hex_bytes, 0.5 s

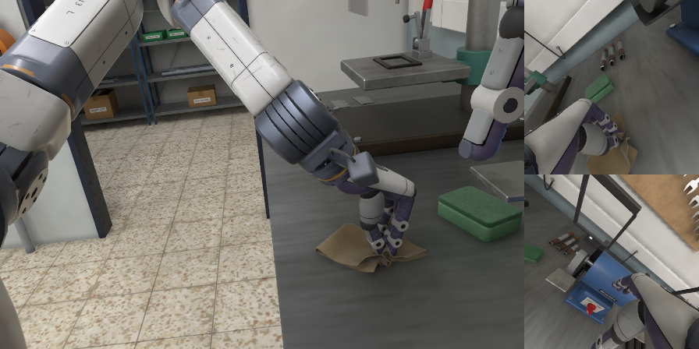R 157 81 195, 0 100 0, 100 0 4, 96, tips 15 -12 123, 21 106 124, 4 106 125, -13 107 122, -28 104 102. L 128 339 470, 2 100 0, -93 2 -36, 0, tips 15 -37 125, 22 -50 126, 4 -50 126, -13 -47 122, -28 -48 109. Camera 355, -5 42 91, 99 11 0

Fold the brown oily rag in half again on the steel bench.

8008008008008008000008008008008008008008008008008008008008008008008018346CA74B7FD800FFF800800800800800800800800800800800800800800800
